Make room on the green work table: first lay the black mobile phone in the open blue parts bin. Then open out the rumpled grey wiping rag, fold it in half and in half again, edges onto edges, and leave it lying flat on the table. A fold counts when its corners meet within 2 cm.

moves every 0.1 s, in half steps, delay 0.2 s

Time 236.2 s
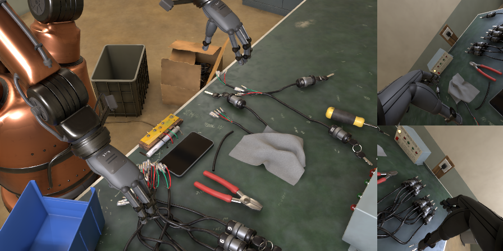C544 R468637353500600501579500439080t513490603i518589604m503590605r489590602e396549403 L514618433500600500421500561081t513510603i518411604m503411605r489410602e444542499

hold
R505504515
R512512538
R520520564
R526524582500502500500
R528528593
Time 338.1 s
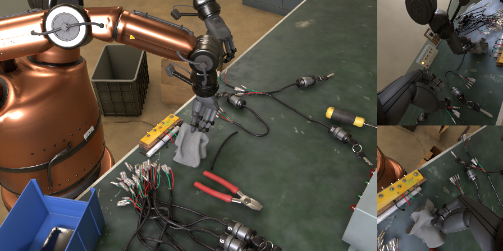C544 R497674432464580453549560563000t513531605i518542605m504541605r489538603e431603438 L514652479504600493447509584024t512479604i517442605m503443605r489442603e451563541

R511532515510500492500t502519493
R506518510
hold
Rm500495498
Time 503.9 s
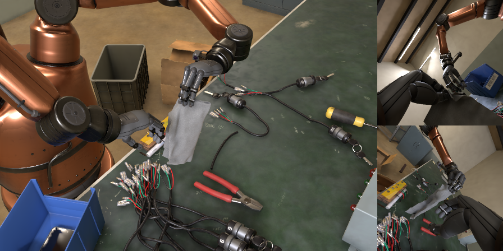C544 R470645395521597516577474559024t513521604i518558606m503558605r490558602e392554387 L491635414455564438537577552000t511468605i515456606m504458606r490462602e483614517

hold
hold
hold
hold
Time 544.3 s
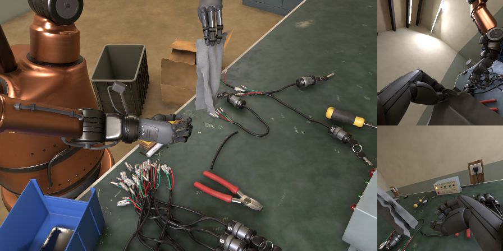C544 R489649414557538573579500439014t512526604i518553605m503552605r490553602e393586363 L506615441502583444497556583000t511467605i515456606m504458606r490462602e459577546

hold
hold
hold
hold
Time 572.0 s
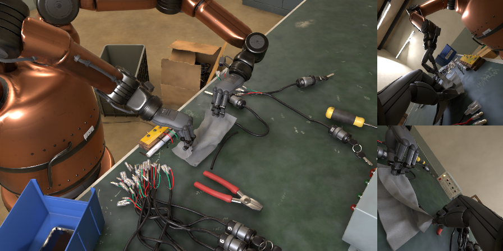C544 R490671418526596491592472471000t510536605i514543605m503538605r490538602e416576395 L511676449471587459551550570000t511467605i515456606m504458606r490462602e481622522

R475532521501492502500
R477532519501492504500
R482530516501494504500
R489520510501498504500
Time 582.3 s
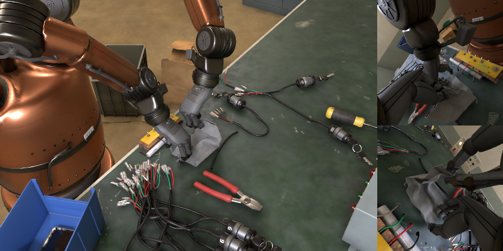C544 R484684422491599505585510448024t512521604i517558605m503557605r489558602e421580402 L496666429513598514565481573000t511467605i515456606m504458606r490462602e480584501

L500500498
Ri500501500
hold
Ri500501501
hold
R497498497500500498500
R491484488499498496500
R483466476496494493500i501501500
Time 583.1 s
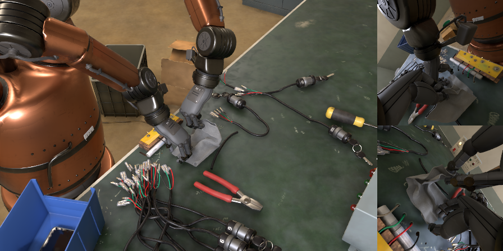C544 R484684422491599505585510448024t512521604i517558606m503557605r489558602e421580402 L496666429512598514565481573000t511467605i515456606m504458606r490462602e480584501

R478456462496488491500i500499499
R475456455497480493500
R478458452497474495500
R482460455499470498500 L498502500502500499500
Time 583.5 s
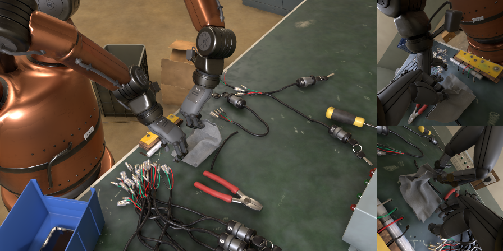C544 R480677415497600503589504454024t512521604i518558606m503557605r489558602e414572396 L496666429512598514565481573000t511467605i515456606m504458606r490462602e480584501

R481458457499468498500 L495506495508500492500
R481456457499468496500 L492512490514500485500
R482456455500468498500 L489514487518502484500
R480456454500468500500 L489516487518502484500
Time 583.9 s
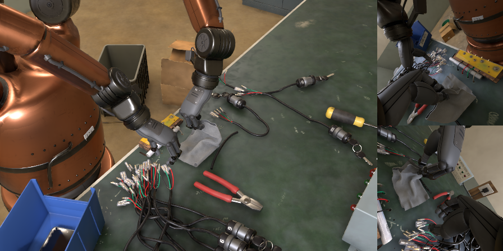C544 R476668406499600500597501475024t512521604i518558605m503557605r489558602e404564389 L496667428516597518565476572000t511467605i515456606m504458606r490462602e480582497

R481454457500468500500 L488516489518502484500
R479454456500468500500 L490516489518500484500
R481452457500468500500 L491518488518500484500
R481454459500470500500 L490518489519500482500
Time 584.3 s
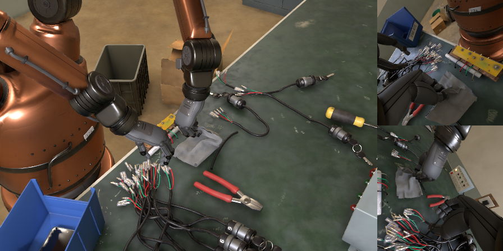C544 R472657395499600500600501502024t512521604i518558605m503557605r489558602e395556390 L494671426529590532561456566000t512467605i515456606m504458606r490462602e478579487

R483462467500476500500 L490518489519500482500
R485474474500484500500 L490518489516500483500
R493488488500492500500 L492518490516500483500
L494516492515500487500
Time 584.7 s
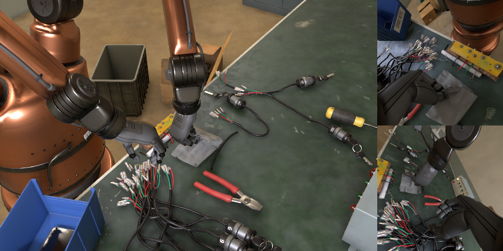C544 R468650388500600500598500519024t512521604i518558605m503557605r489558602e392551393 L492675424539582543555442560000t512467605i515456606m504458606r490462602e475578476

L497508495508500492500
L498502500
hold
R500498500
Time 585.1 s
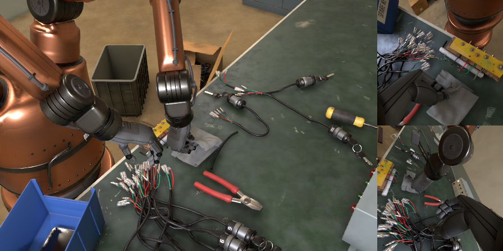C544 R468649387500600500598500521024t512521604i518558605m503557605r489558602e391551393 L492677423545574549550433555000t512467605i515456606m504458606r490462602e473578470

hold
L497502497502502499500
L492508492505502497500
L488514489507500496500
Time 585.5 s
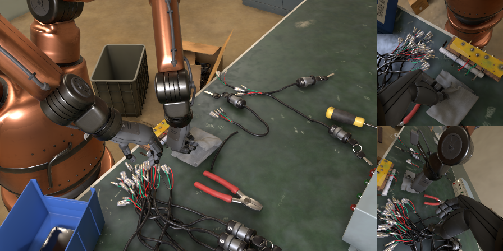C544 R468649387500600500598500521024t512521604i518558605m503557605r489558602e391551393 L491678423546574549550433555000t512467605i515456606m504458606r490462602e473578469

L489514487507500496500
L489514487505500495500
L488514489505500495500
L490512491
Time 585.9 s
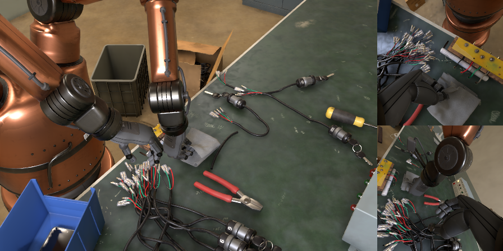C544 R468649387500600500598500521024t512521604i518558605m503557605r489558602e391551393 L489680420548570553548428551000t512467605i515456606m504458606r490462602e472581464

hold
hold
hold
L495504495502500499500
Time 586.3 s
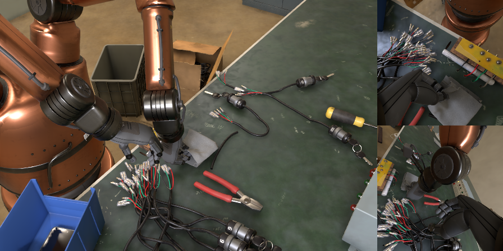C544 R468649387500600500598500521024t512521604i518558605m503557605r489558602e391551393 L488682419549568554547427550000t512467605i515456606m504458606r490462602e471582461

L490508489503500497500
L492506492
hold
L500500500
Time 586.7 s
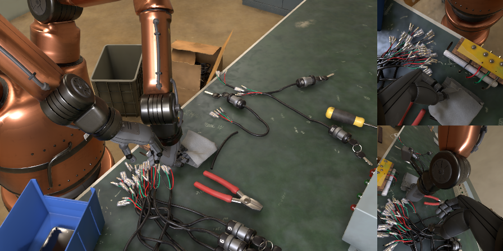C544 R468649387500600500598500521024t512521604i518558605m503557605r489558602e391551393 L486683417550567555546426549000t512467605i515456606m504458606r490462602e470583459

hold
hold
R493488484500498500500 Lt503480492i502514495
R489476469500496500500 Lt502489495i502507497m500500498r499495501
R485468460500496500500 Lt501501498i502496499m499493499r500492500
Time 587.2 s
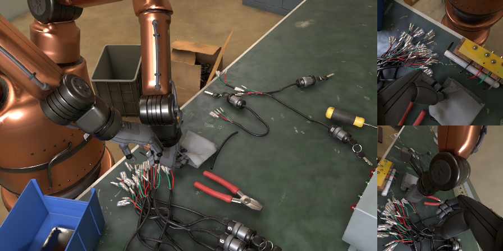C544 R468649386500600500598500521024t512521604i518558605m503557605r489558602e391550393 L486683417550567555546426549000t512467605i515456606m504458606r490462602e470583459

R483468457500496500500 Lt500507499i499490500m499489500r500489500
R484470461500496500500 Lt501508500i499489500m500490500
R487476468 Lt501508501i500492500r500492500
R494486482500498500500 Lt500503501i500498500
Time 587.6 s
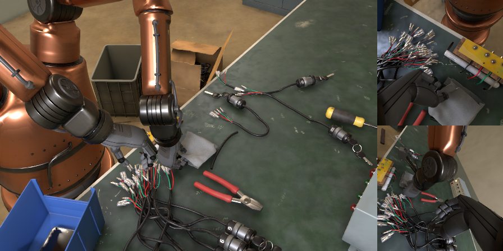C544 R465642378500600500597500524024t512521604i518558605m503557605r489558602e387548393 L486683417550567555546426549006t512469604i518451605m503451605r490453602e470583459

L498498500t500501500
R500500500 L492492490
L486484482m500497501
L484476480495500503500m500499501
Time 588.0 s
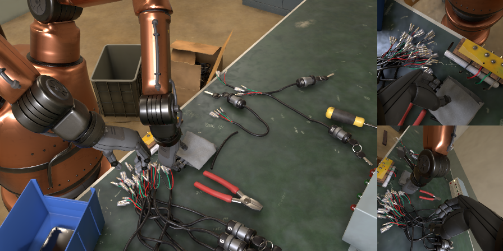C544 R464640374500600500597500525024t512521604i518558605m503557605r489558602e386548392 L486683417550567555546426549014t513474605i518447605m504448604r490447602e470582458

L488470483490500508500m500501500
L494468490487498511500
L499468496484496515500
L504468501482494516500
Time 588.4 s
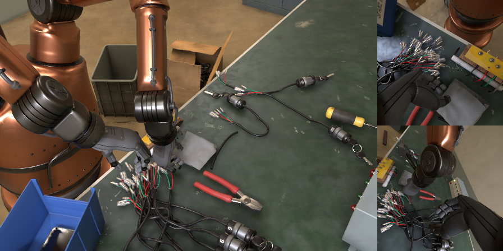C544 R464640374500600500597500525024t512521604i518558605m503557605r489558602e386548392 L483678413548572551548430553015t513474604i518447605m504447605r490447602e470579461

L507468504479492518500
L509468506479490518500
L510472509480490516500
L507482506487494511500
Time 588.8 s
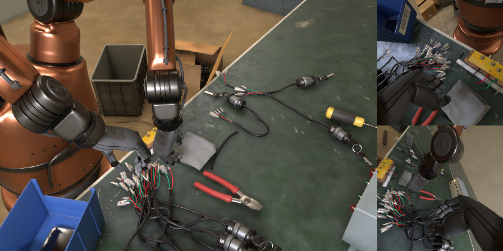C544 R464640374500600500597500525024t512521604i518558605m503557605r489558602e386548392 L484670413534585541553447566014t513474604i518447605m504447605r490447602e473577472

hold
hold
hold
L505500513493500504500t500496500i500506500m500505500r500504500
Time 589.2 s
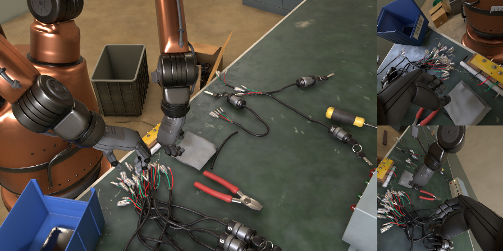C544 R464640374500600500597500525024t512521604i518558605m503557605r489558602e386548392 L485668414529588537554453570014t513474604i518447605m504447605r490447602e474576476

L510500527488500509500e517508551
L515498534485500513500t500496500i500506500r500504500
L515498534482500514500t500496500i500506500m500505500r500504500
L515500534482500514500t500496500i500506499m500505500r500504500
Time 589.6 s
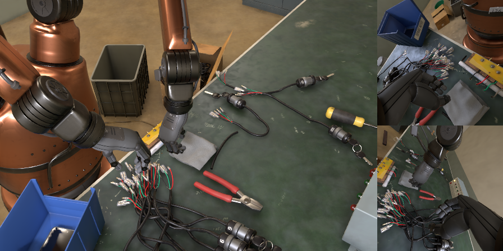C544 R464640374500600500597500525024t512521604i518558605m503557605r489558602e386548392 L486669417525592532556460572007t513471604i518452606m504451605r490450602e477578484

L513502534482500514500t500496500i500505499m500505500r500504500
L513504532480500516500t500496500m500504500r500505500
L515506534480500516500t500496500
L516510539482498514500t500498500m500501500
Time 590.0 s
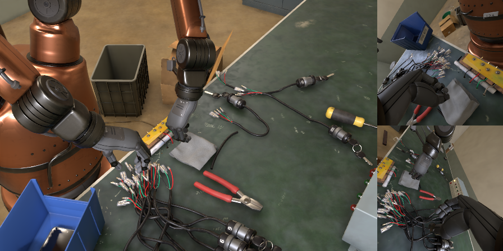C544 R464640374500600500597500525024t512521604i518558605m503557605r489558602e386548392 L489669424515597519559476577000t513467604i518457605m504457605r490455602e480582498

L516514539482498514500t501493498i499505499m500502499
L513514534485500513500t501492497i499506498
L512512527488500509500t500496498i499504499
L507508516492500506500
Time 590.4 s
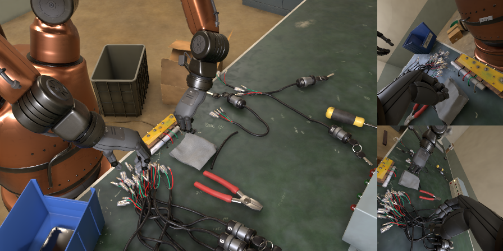C544 R464640374500600500597500525024t512521604i518558605m503557605r489558602e386548392 L492671431504600505560494579000t513465605i518457606m504458605r490458602e481590510

hold
hold
Li500503499
L498502501
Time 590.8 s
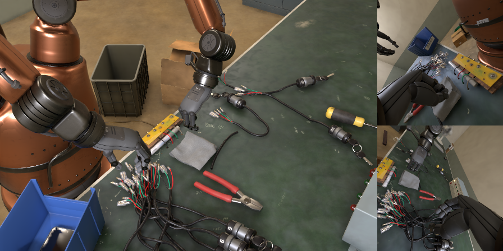C544 R464640374500600500597500525024t512521604i518558605m503557605r489558602e386548392 L493673434500600500561500579000t512466604i517458605m504459605r490458602e481593513

L500514502
L501528502500502500500
L501534502
L503534505
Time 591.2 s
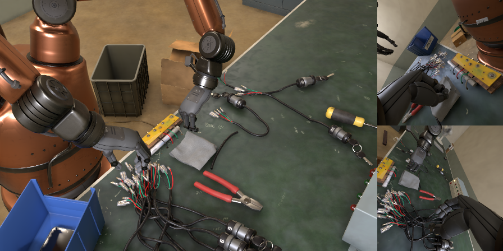C544 R464640374500600500597500525024t512521604i518558605m503557605r489558602e386548392 L493676434500600500561500579000t512466604i518458605m504459605r490458602e482595513

L503534505t501493498i500505498r500504500
L503530507t502487496i499508497m500503499
L501518504t502483494i499510496m500504498
L501506502t502484494
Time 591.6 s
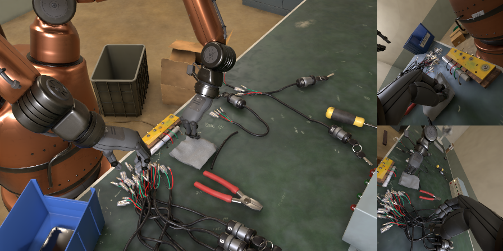C544 R464640374500600500597500525024t512521604i518558605m503557605r489558602e386548392 L494683435500600500561500579000t512465604i518459605m504459605r490460602e483600513

Lt503484493i498511495m500505497
Lm501505498
hold
Li502512495m501505498
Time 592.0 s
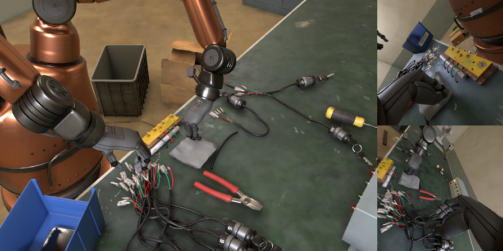C544 R464640374500600500597500525024t512521604i518558605m503557605r489558602e386548392 L494684435500600500561500579000t510463604i515458605m503460605r490462602e483600513

L498500500
L498502500
L500504500
L500504500
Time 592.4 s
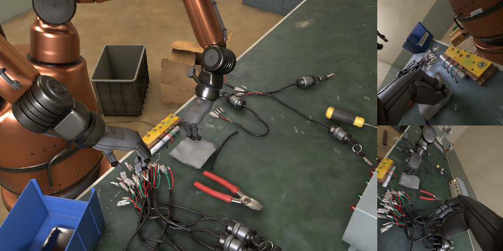C544 R464640374500600500597500525024t512521604i518558605m503557605r489558602e386548392 L494684435500600500561500579000t512460603i521462604m503460605r490462602e483600513

L500504500t502488495i496507497
hold
L500502500
Li496508496
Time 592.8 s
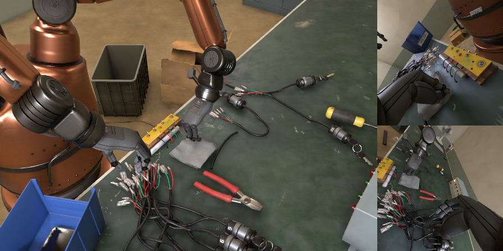C544 R464640374500600500597500525024t512521604i518558605m503557605r489558602e386548392 L494685435500600500561500579000t512459602i520461604m503460605r490462602e483601512

Lm501505497
hold
Li499509496
hold
L500496500t503491496i500507497m501504498r500499500
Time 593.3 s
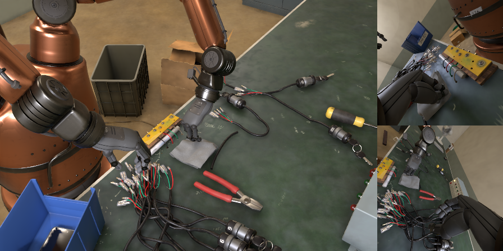C544 R464640374500600500597500525024t512521604i518558605m503557605r489558602e386548392 L494685435500600500561500579000t511459602i517461604m503460605r490462602e483601512

L500492500t503501500i500496501m500497500r499493501
L500490500t502512502i501490501m500492501r500489500
L498492500t501515502i499487501m500489500
Li500490500m500492500r501493499
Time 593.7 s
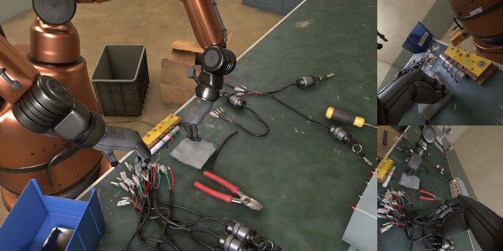C544 R464640374500600500597500525024t512521604i518558605m503557605r489558602e386548392 L494684435500600500561500579000t511459602i518458605m503457605r489457602e483600512

L500496500m500494500r500494500
L502492500i500498500
L502486499503500497500
L506478493505500495500
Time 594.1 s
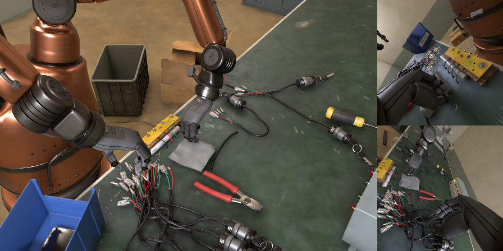C544 R464640374500600500597500525024t512521604i518558605m503557605r489558602e386548392 L494683435500600500561500579012t512473604i518449605m503448605r490448602e483599513

L513472489507500496500
L520474484508500494500
L523480481508500492500
L525484479510500492500
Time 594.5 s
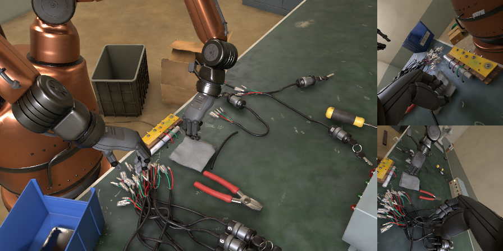C544 R464640374500600500597500525024t512521604i518558605m503557605r489558602e386548392 L497678433504600505561494579013t512473604i518448605m503448605r489447602e483595509

L525486481510500494500
L518490486
L506496493502500499500
hold
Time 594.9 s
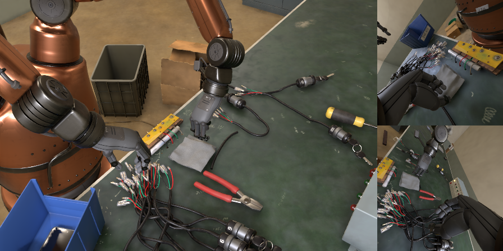C544 R464640374500600500597500525024t512521604i518558605m503557605r489558602e386548392 L502675429508599511561487578013t512473604i518448605m503448605r489447602e483593502

L500500500
hold
L500506500
L500518498
L501526496
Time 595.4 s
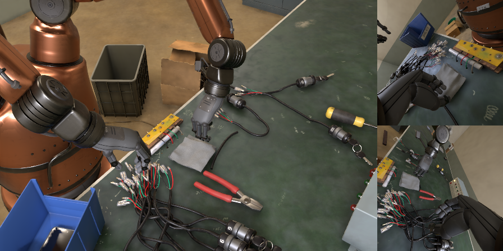C544 R464640374500600500597500525024t512521604i518558605m503557605r489558602e386548392 L502675429509599511561486578013t512473604i518448605m503448605r489447602e483593502

L503528497
L502526499
L500524502
L500518502
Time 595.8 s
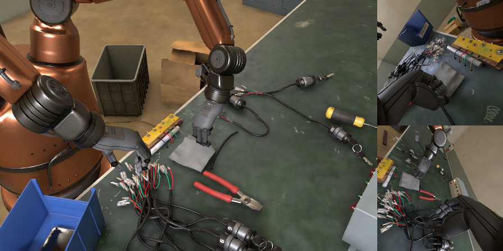C544 R464640374500600500597500525024t512521604i518558605m503557605r489558602e386548392 L503681429508599511561486578013t512473604i518448605m503448605r489447602e484597500

hold
L500502500
Lm501500500
hold
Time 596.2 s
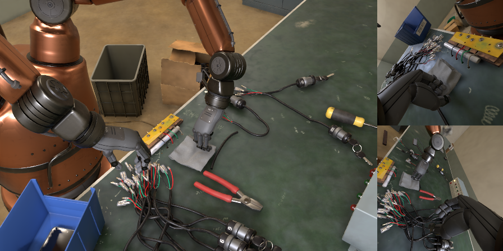C544 R464640374500600500597500525024t512521604i518558605m503557605r489558602e386548392 L503684429509599511561486578013t512473604i518448605m503448605r489447602e484598500

hold
L500502500
Li499499500
hold
L500502502500498500500
hold
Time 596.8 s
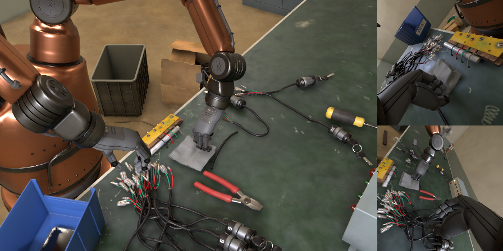C544 R464640374500600500597500525024t512521604i518558605m503557605r489558602e386548392 L503684429508599511561486578013t512474604i517448605m504448605r489447602e484599500

Lm499499500
hold
Lt500502500i501497500m499498500r500499500
L498490500498502501500t500514500i501484500m500484500r500490500
L496474499495502503500t500522500i501471499m500474500r500483501
L489464495495500503500
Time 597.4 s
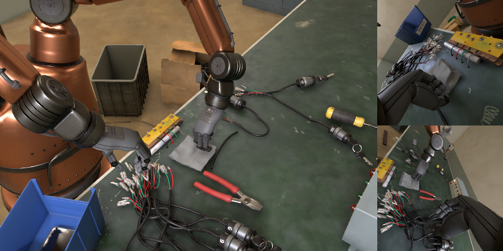C544 R464640374500600500597500525024t512521604i518558605m503557605r489558602e386548392 L503684429508599511560486579015t512474604i517447605m503447605r489447602e484598500

L479466493493500504500i500489500m500489500r500488500
L471474491492500506500i500501500m500499500r500492499
L465484490492500506500
L460490489492500506500
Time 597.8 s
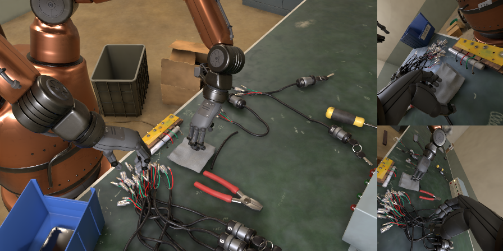C544 R464640374500600500597500525024t512521604i518558605m503557605r489558602e386548392 L499678428505600506561492579060t512495604i518422605m503424605r489429603e483595503

L459498491495500505500
L461506493495500503500
L464510494495500503500
L474510496
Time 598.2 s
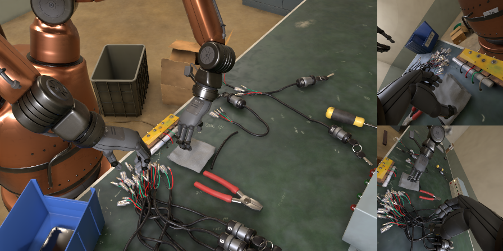C544 R464640374500600500597500525024t512521604i518558605m503557605r489558602e386548392 L491676425502600502561498579058t512496604i518425605m503425605r489425602e483594505

hold
hold
hold
L500506502
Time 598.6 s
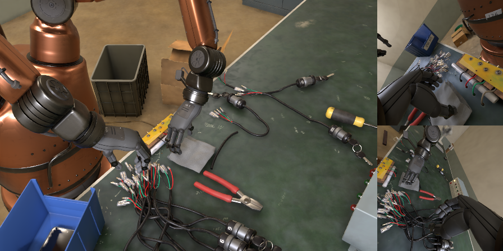C544 R464640374500600500597500525024t512521604i518558605m503557605r489558602e386548392 L487678424500600500561500579058t512496604i518425605m503425605r489425602e483594505

L500516502
L500520502
L499518504500500502500
L499518504
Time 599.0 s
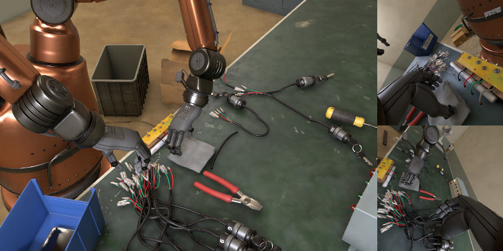C544 R464640374500600500597500525024t512521604i518558605m503557605r489558602e386548392 L487681425500600500561500579058t512496604i518425605m503425605r489425602e484596505

L499516504
L500510502
hold
hold
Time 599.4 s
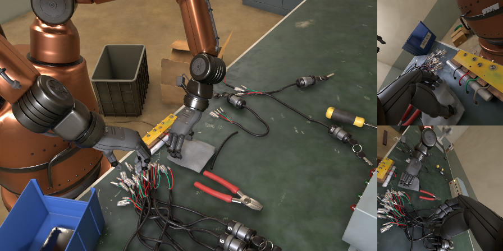C544 R464640374500600500597500525024t512521604i518558605m503557605r489558602e386548392 L486684425499600500561501579058t512496604i518425605m503425605r489425602e484599505

hold
L500500502
L500502502
L500504500
L500504500
L500504500
hold
